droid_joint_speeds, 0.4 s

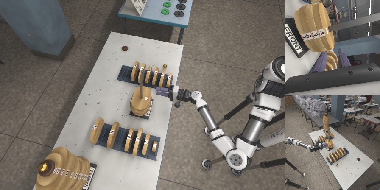R joints -86 60 126 133 33 -55 7, 722 -2 160, 98 -5 -19, 19 -2 98, 36. Torso joints 675. Base. Camera 690 527 1057, 11 -47 -88, -97 -25 1

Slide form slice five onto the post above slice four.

[0.70, 0.04, -0.48, 0.09, -1.11, -0.62, 0.43, 0.67, -0.001, 0.000, 0.000, 0.000]
